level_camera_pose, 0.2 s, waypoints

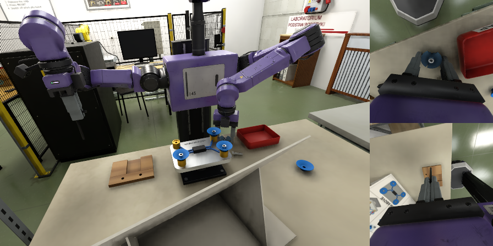R -325 205 448, 0 100 0, -26 0 97, 5. L 141 430 609, 0 100 0, 96 0 -29, 49. Camera 1254, -3 49 87, 100 7 0
R419551362500600500474500597005 L535607402500600500596500471049

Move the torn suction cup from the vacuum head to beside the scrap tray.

R419551362500600500474500597000 L535609402500600500596500471044
